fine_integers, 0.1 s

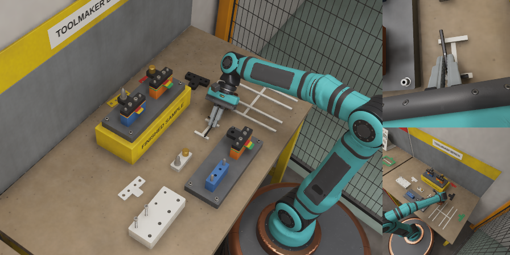R 456 -39 34, 4 64 -77, 100 -6 0, 6. Camera 147 1043 1292, 22 -62 -76, -91 -41 7
45603,-3873,3420,-18838,-17677,-6831,618

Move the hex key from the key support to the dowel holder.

45592,-3893,4221,-18832,-17686,-6845,0
